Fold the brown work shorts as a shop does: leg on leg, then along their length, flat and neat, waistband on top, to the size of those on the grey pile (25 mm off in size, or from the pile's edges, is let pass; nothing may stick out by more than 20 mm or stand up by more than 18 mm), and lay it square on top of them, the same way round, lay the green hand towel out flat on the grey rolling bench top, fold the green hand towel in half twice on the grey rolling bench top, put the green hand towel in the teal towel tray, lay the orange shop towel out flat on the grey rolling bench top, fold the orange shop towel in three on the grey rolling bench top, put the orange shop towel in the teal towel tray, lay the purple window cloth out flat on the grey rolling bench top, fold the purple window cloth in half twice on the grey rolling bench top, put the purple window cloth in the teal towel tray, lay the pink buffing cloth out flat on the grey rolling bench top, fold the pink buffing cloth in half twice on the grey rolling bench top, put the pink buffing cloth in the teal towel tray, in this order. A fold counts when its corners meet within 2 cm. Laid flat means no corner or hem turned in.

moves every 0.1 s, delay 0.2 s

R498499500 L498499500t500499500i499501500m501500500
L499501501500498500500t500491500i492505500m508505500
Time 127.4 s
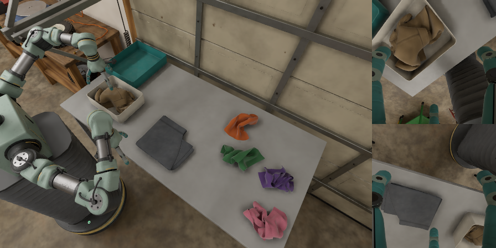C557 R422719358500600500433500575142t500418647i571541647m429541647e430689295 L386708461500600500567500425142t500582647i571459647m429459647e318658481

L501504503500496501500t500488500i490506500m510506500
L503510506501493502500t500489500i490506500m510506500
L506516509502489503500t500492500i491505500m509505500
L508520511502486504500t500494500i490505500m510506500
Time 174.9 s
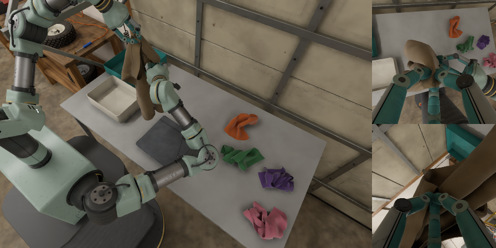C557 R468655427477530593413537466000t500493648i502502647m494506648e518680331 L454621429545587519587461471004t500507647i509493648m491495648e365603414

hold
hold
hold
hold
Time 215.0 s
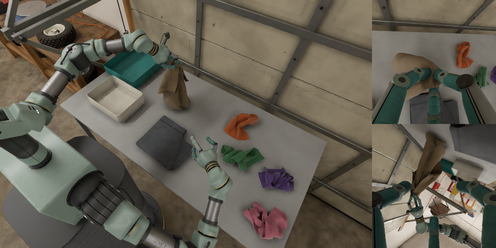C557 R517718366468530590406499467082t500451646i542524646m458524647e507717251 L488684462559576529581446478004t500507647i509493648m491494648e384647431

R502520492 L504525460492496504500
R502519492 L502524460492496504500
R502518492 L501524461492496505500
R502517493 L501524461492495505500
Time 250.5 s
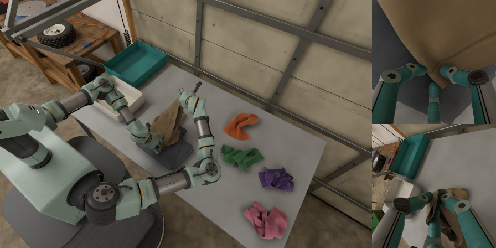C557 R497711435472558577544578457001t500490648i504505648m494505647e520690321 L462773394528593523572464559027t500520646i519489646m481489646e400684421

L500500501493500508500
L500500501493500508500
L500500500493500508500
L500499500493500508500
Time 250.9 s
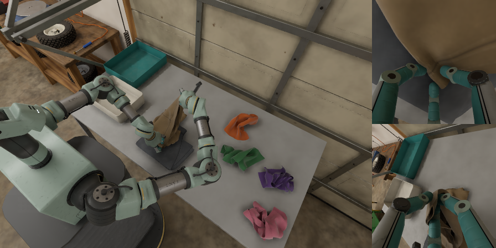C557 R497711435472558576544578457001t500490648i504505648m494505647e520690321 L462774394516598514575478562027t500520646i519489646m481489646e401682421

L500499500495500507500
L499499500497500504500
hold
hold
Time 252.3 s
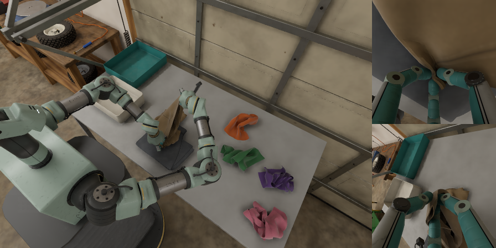C557 R497711435472558576544578457001t500490648i504505648m494505647e520690320 L462774394508599507577490564008t500513644i510494643m491494643e403682420

Lt500497499
Lm502502499
Lt500497499i497502499
hold
Lm503502499
Lt500497499
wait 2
Lt500495498i495503498m505504497
L499498500t500492496i491505495m509506495
R499496499 L500493502t500491496
R501493498 L501486504i491506494m509506494
R503488496 L501475507i491506495
R504485494 L500467509
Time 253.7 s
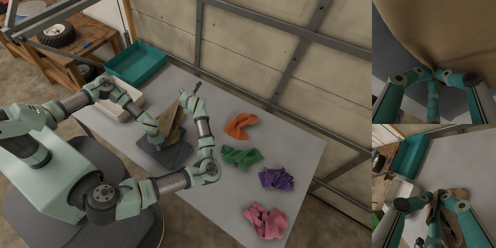C557 R498710435472558577544578457001t500490648i504505648m494505647e520690320 L462772395507599507576490564004t500510644i508495643m493494643e403681420

R506482493499503503500 L498462511500499497500
R508480492497507506500 L495461513499499494500t500492496
R510478490496511508500 L491460516498498491500m508507495
R510477489495512508500 L488460519497498490500i491506494
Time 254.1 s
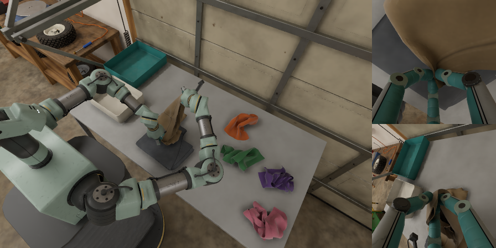C557 R501705432473558577540579454001t500490648i504505648m494505647e522687319 L462760399511599507576487564003t500510644i508495643m493494643e399672424

R511476488495512508500 L487460521497498490500e461479520
R512475488495512508500 L487460523497498490500t500491496
R513475488495512508500 L486460524497498490500
R511477487495512508500 L485462525497498490500m509507494
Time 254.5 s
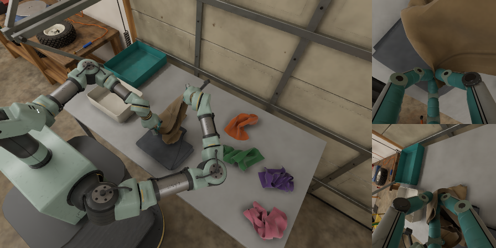C557 R505697429479560577524579444001t500490648i504505648m494505647e524681316 L459745406523597504572480567003t500510644i508495643m493494643e385664432

R510477488495512508500 L485463524498499491500i490506494
R509476488495512508500 L487462524498499491500
R508476490495511508500 L489462522498498491500
R507476490495510508500 L491461522497498491500
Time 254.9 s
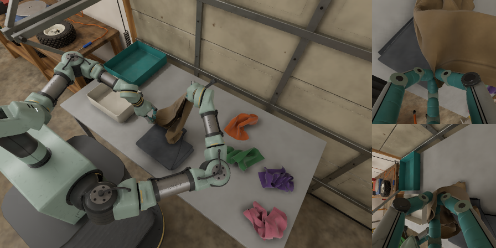C557 R510689424484563576507577437001t500490648i504505648m494506647e526676314 L454732415534594502568474568003t500510644i508495643m494494643e369659436

R506476491496509507500 L491461522497498492500
R506477491496509506500 L491461523498499493500
R505477491497509505500 L491461523498499493500
R505476492497509506500 L492462524498499493500
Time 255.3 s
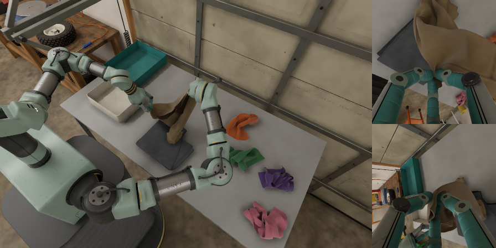C557 R513681421487566574492573432001t500490648i504505648m494506647e527670313 L451718424544590500563469571003t500510645i507495643m494494643e357655437

R504477492497508506500 L492463525498498493500
R504477493496508506500 L493462525499498493500
R503478493496508506500 L493462524499499493500
R504478493497509506500 L494461523499499493500e486490497
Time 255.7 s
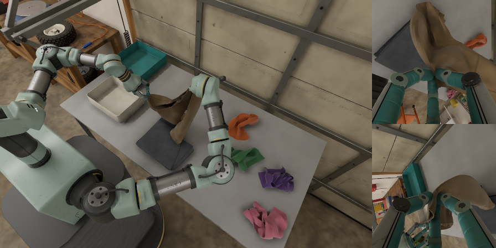C557 R515674419490569572479569431001t500490648i504505648m494506647e527664313 L449704433552586499559465573003t500510645i507495643m494494643e348652437

R504478493497509506500 L495460523498499493500t500490495
R503479494497509505500 L497460522498498493500
R503478494496508506500 L498458521498498492500
R503478494496508506500 L499459519498499492500
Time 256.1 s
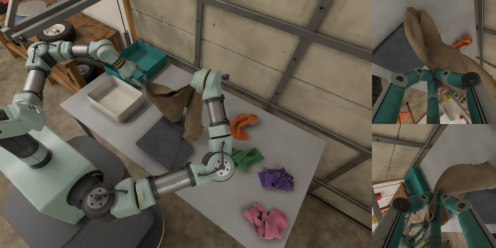C557 R517666417493571570466564431001t500490648i504505648m495506647e527659314 L448690442559581498555462575002t500510645i507495643m494494643e342648436

R503479493497508506500 L500460518499499493500
R501479492498507504500 L502458517499499494500
R501480492498506504500 L503457516499499495500i491507494
R501480492498506504500 L503456515499499495500
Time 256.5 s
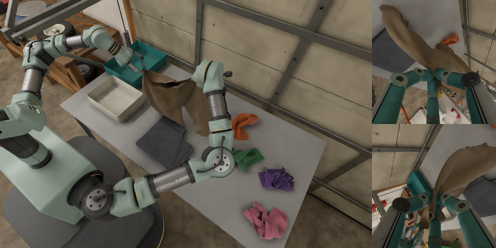C557 R518660415494573568456559432001t500490648i504505648m495506647e526654315 L448678448566575497550459576002t500510645i507495643m494494643e341646435

R501481492498506504500 L503456515499499495500
R501481493498506504500 L503457515499499495500
R500482494498505503500 L503461513499499496500
R499484495498504503500 L504465511499499497500
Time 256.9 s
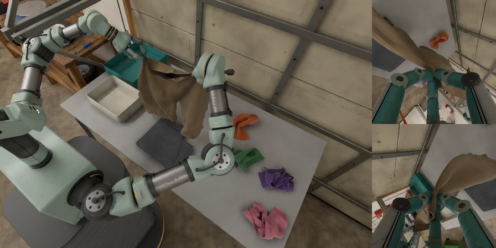C557 R519653412496575566448554434001t500490648i505505648m495506647e525648315 L449660455571571497547457577002t500510645i507495643m494494643e344640434

R499488496498503502500 L504472508500499497500
R499491496499502502500 L503478505
R499494497 L501487502
R499496498500501500500 L500493500500499499500
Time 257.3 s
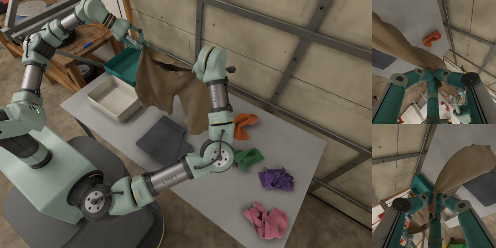C557 R519649411496577564443551435001t500490648i505505648m495506647e525644316 L451650459573568497545456578002t500510645i507495643m494494643e348637434

hold
hold
hold
hold
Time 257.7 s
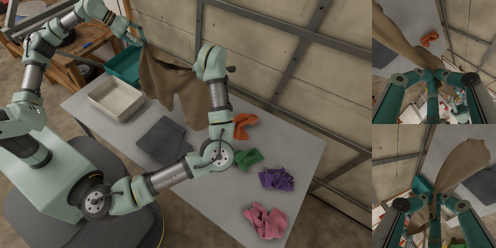C557 R519648411497577564442551436001t500490648i505505648m495506647e524643316 L452648460574568497544456578002t500510645i507495643m494494643e348636433

hold
R499499498 L499498497
R499499497
hold
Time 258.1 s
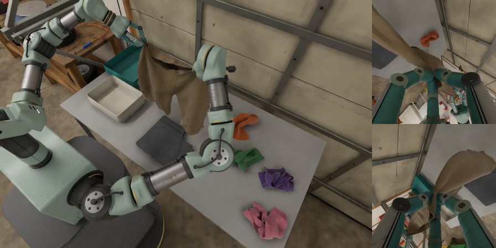C557 R519648411497577564442551436001t500490648i505505648m495506647e524643316 L452648460574568497544456578002t500510645i507495643m494494643e348636433

hold
hold
hold
hold
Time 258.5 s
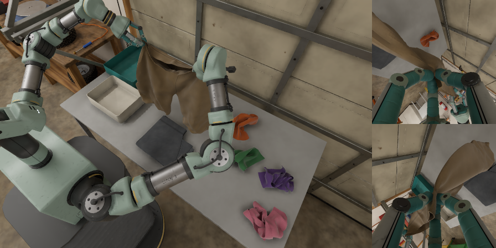C557 R519648411497577564442551436001t500490648i505505648m495506647e524643315 L452648459574568497544456578002t500510645i507495643m494494643e348636433

hold
hold
hold
hold
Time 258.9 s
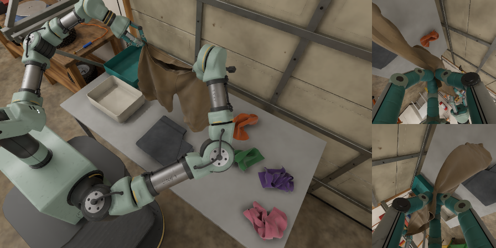C557 R519648411497577564442551436001t500490648i505505648m495506647e524643315 L452648459574567497544456578002t500510645i507495643m494494643e348636433

hold
hold
hold
hold
